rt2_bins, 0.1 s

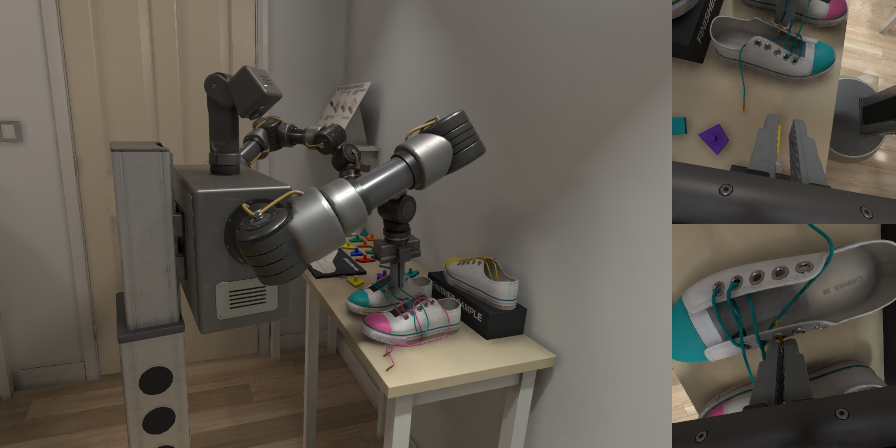R 480 -49 87, 12 4 -99, 98 -15 12, 4. L 481 168 207, -7 -57 -82, -99 13 -1, 12. Base. Camera -154 -898 507, 45 86 -25, 89 -46 4

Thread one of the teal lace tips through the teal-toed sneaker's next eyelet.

0 128 128 127 142 122 130 242 128 113 120 132 124 128 226 128 128 128
